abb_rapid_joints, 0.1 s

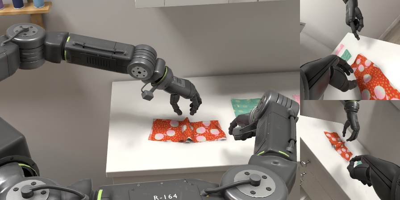R joints 85 47 -93 73 111 -52 -38, 621 -224 915, 0 0 -100, 57 82 0, 0, tips 27 66 79, 24 93 102, 5 34 54, -8 32 49, -18 32 45. L joints 87 17 -98 73 73 -40 15, 640 -26 910, 14 1 -99, -67 74 -9, 21, tips 13 -23 104, 17 -56 105, 4 -57 105, -11 -58 102, -24 -59 92. Torso joints 689. Camera -63 -586 1606, 57 57 -59, 68 -73 -4
T_ROB_R: MoveAbsJ [85.5,46.5,-92.9,72.8,110.7,-51.9,-37.8], vmax, fine, tool0;
T_ROB_R: g_MoveTo 0.0;
T_ROB_R: Set_thumb [27.4,65.6,79.3];
T_ROB_R: Set_index [24.3,92.6,101.9];
T_ROB_R: Set_middle [4.7,33.9,53.9];
T_ROB_R: Set_ring [-8.2,31.7,49.5];
T_ROB_R: Set_little [-18.4,31.8,45.5];
T_ROB_L: MoveAbsJ [86.9,17.3,-98.2,73.1,72.9,-40.1,14.9], vmax, fine, tool0;
T_ROB_L: g_MoveTo 20.6;
T_ROB_L: Set_thumb [12.8,-23.4,104.3];
T_ROB_L: Set_index [17.4,-56.0,105.3];
T_ROB_L: Set_middle [3.8,-57.1,105.2];
T_ROB_L: Set_ring [-10.5,-57.5,102.0];
T_ROB_L: Set_little [-23.6,-59.5,91.8];
Set_torso [689.1];

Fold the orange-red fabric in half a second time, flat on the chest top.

T_ROB_R: Set_thumb [27.6,65.8,79.9];
T_ROB_R: Set_middle [4.7,33.4,53.8];
T_ROB_R: Set_ring [-8.2,31.7,49.3];
T_ROB_R: Set_little [-18.2,31.0,46.1];
T_ROB_L: MoveAbsJ [85.8,16.6,-97.7,70.7,75.1,-39.8,12.3], vmax, fine, tool0;
T_ROB_L: g_MoveTo 22.8;
T_ROB_L: Set_thumb [12.8,-21.9,104.6];
T_ROB_L: Set_index [17.4,-56.4,105.5];
T_ROB_L: Set_middle [3.7,-57.2,104.5];
T_ROB_L: Set_ring [-10.5,-57.8,102.0];
T_ROB_L: Set_little [-23.5,-59.3,91.8];
